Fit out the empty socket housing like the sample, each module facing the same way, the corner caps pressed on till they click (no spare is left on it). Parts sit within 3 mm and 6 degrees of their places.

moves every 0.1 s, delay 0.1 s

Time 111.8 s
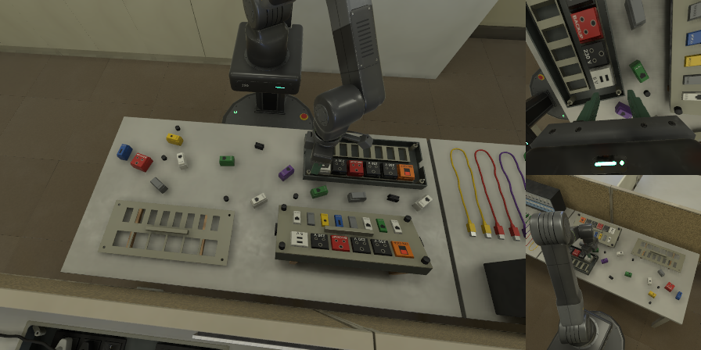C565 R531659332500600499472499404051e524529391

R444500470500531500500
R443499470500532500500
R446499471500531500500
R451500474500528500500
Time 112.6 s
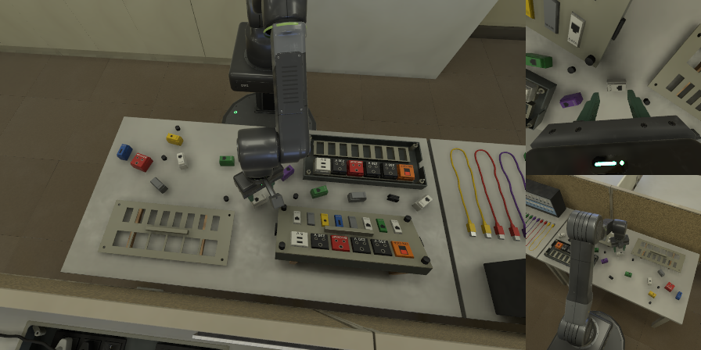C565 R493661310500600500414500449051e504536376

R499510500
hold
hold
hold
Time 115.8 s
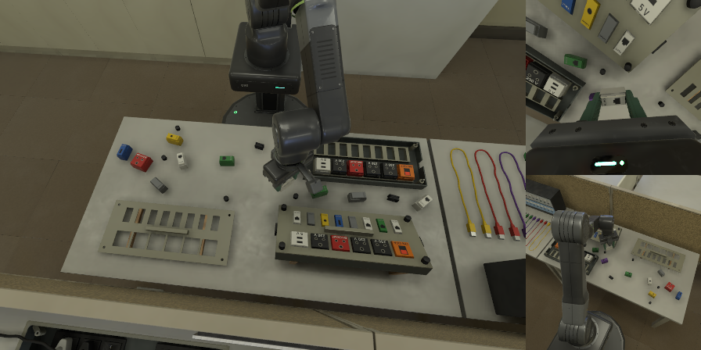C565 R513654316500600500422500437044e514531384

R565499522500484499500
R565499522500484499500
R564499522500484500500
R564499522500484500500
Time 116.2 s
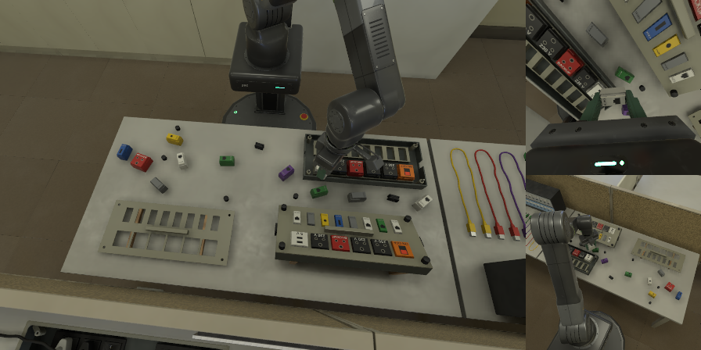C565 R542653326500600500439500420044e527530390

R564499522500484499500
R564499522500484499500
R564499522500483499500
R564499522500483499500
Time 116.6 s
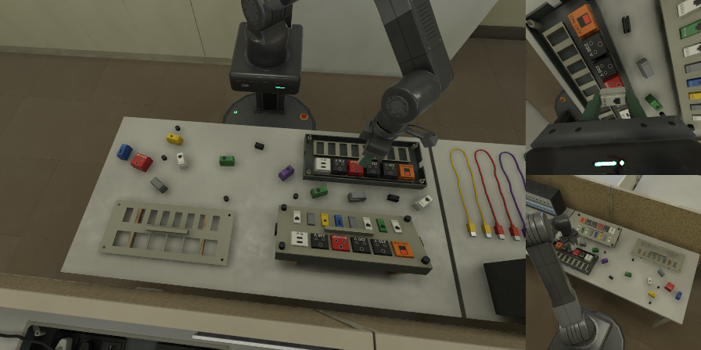C565 R569653335500600500460500408044e540531396

R561500521500485499500
R555502519501486499500
R544509515501489499500
R530521511500492499500
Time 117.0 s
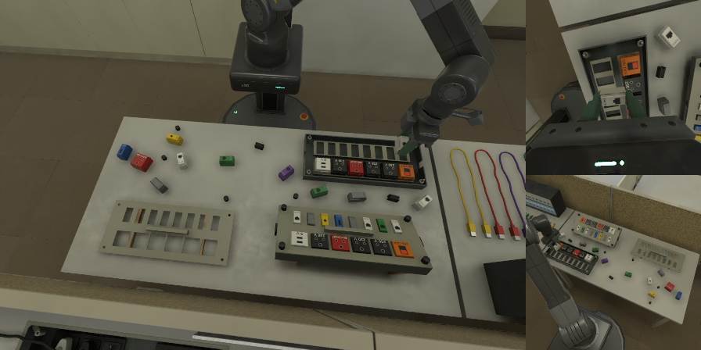C565 R596654344500600500483500402044e553536401

R516526506
R506523503
R500514500500500500500
R499506500
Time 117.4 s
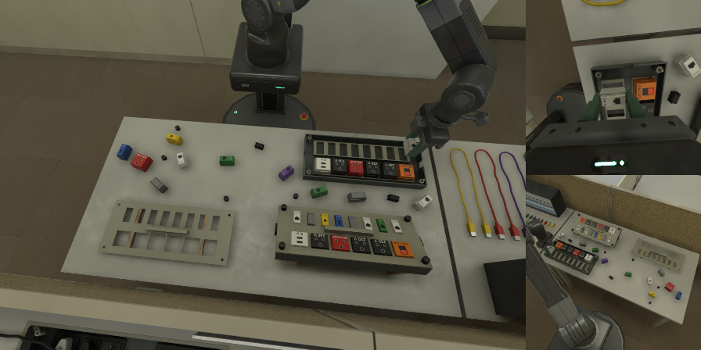C565 R605664347500600500490500401044e561542400

hold
hold
hold
R498500501
R497501501499499500500
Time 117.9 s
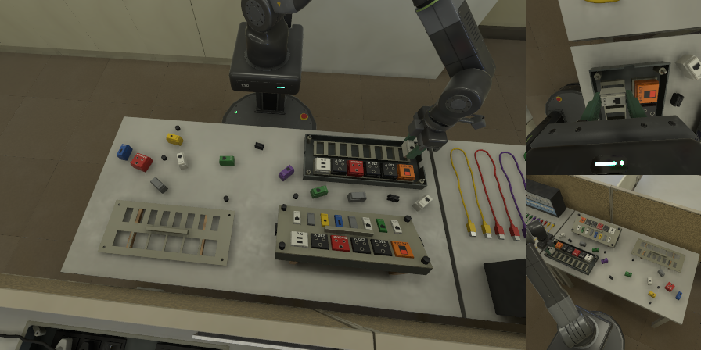C565 R605665347500600500490500401044e561544400

R497503501
R499504501
R499505501
R499505501
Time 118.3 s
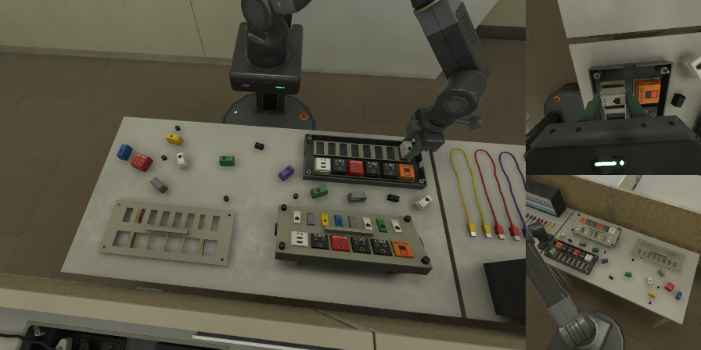C565 R604667347500600500491500400044e562544399

R499505501
R500505500
R500505501
R499505501
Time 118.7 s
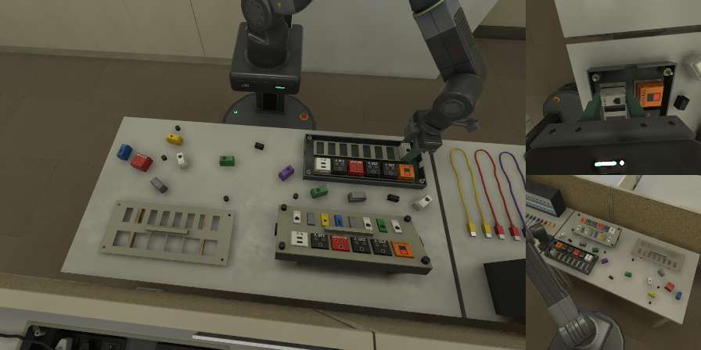C565 R604670347500600500491500400044e563545399

R499505501
R499505500
R499505500
hold
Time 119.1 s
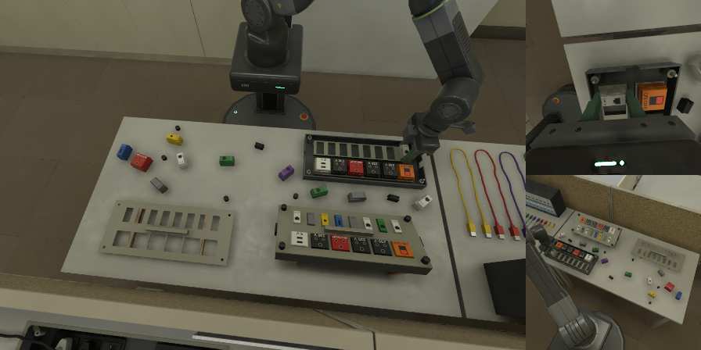C565 R604672347500600500491500400044e564547398

R499500501
hold
hold
R499500501500500500515
R499500501500500500507
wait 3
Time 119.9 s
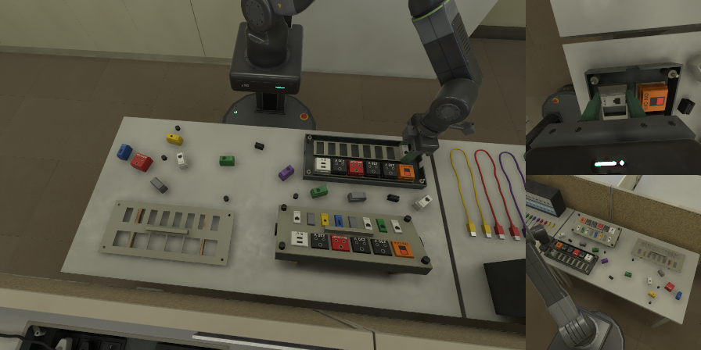C565 R604673347500600500491500400050e564547398

hold
hold
hold
R499495500
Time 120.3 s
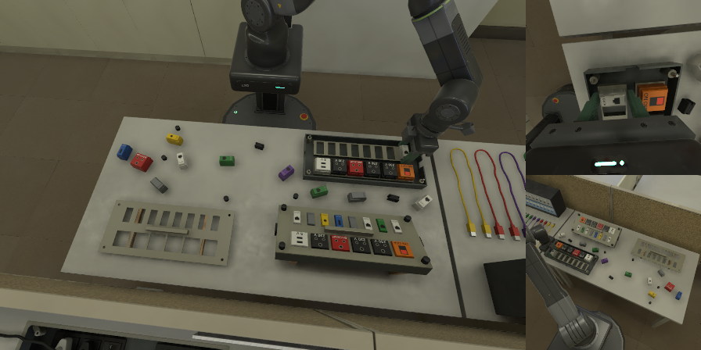C565 R604673347500600500491500400051e564547398

R499488500
R499481500
R497476499499501499500
R490478497500505500500
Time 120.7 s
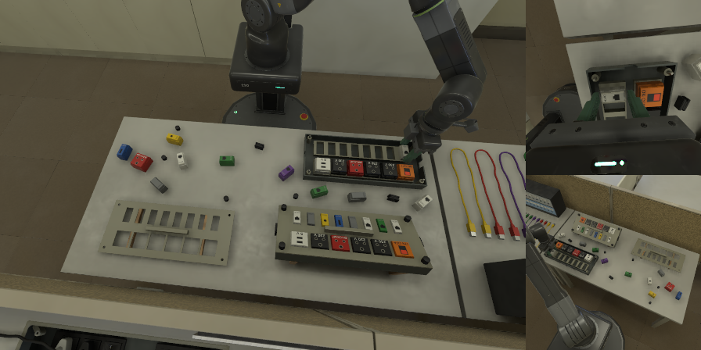C565 R604669347500600500491500400051e562545399

R480486492500510500500
R467495486500516500500
R455499480500522500500
R447500476500526500500
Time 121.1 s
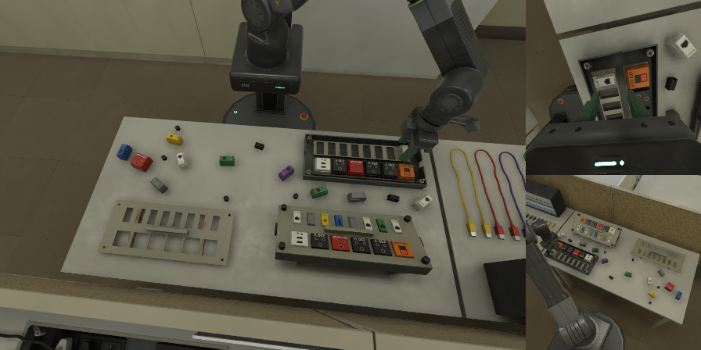C565 R596663344500600499477499403051e556540398

R444499475500528500500
R442499475500529500500
R442499475500529500500
R442499475500529500500
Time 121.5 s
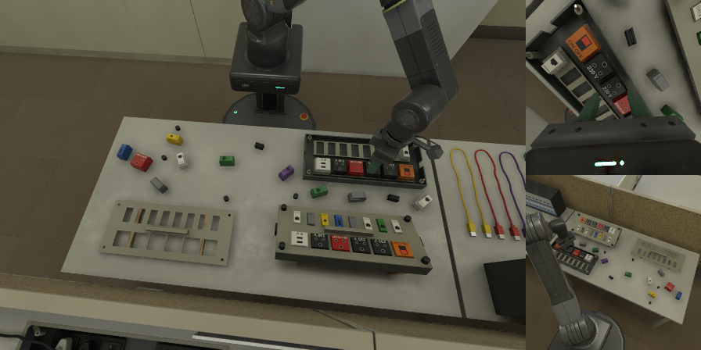C565 R572663333501600499440500420051e545537391

R443499475500528500500
R446500476500527500500
R452500479500524501500
R462501484500518501500
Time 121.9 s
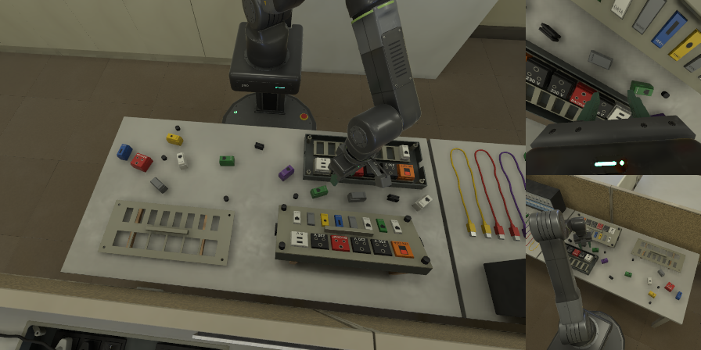C565 R548663321501600500412501452051e533537384

R475504490500512500500
R486505495500507500500
R494503498
hold
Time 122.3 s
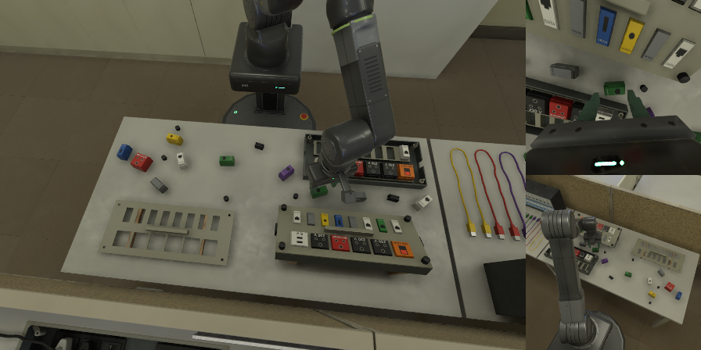C565 R537665316501600500404501471051e527538379

hold
R500506502499500500510
R500513503
R500517502
